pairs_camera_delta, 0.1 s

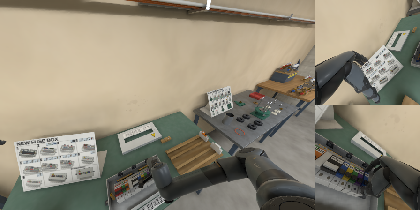R -33 393 628, 1 82 57, -32 -54 78, 25, tips 16 18 124, 26 74 125, 6 45 66, -13 42 58. L -545 158 307, 0 83 56, -1 56 -83, 96, tips 17 13 122, 29 -106 123, 6 -107 125, -18 -107 121. Base. Head -14 34. Camera 1605, 0 -83 -56

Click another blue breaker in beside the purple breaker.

R: position x=+0 y=-2 z=-1 grip=-15 thumb thumb_x=+1 thumb_y=+6 thumb_z=-1 index index_x=+0 index_y=-6 index_z=-1 middle middle_x=+0 middle_y=-1 middle_z=+1 ring ring_x=+0 ring_y=+0 ring_z=+0 | L: position x=+0 y=+0 z=+0 thumb thumb_x=+0 thumb_y=+0 thumb_z=+0 index index_x=+0 index_y=+0 index_z=+0 middle middle_x=+0 middle_y=+0 middle_z=+0 | base forward=+0 left=+0 turn_left=+0.0 | head pan=+0.0 tilt=-0.1
